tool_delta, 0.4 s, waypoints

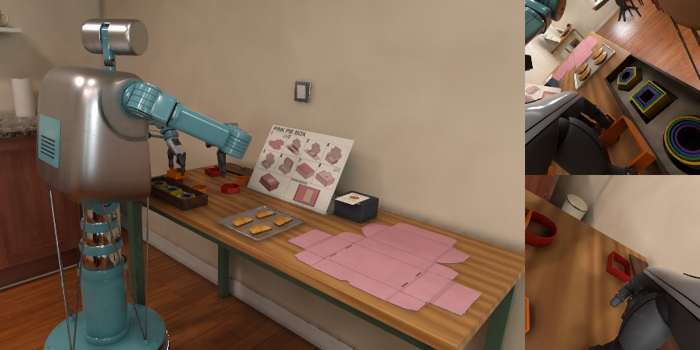R -153 490 1732, 1 100 0, -22 0 98, 41, tips 15 9 125, 15 85 125, 7 44 74. L -337 482 1693, 0 100 0, -73 0 68, 37, tips 16 -12 124, 15 -83 125, 6 -45 62. Base. Camera 562, 1 28 96, 100 -4 0

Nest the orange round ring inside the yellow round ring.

R418540503500501526501t500500500i500500500m500500500 L559443500500500504485t501484498i501516498m500500501 B500500500
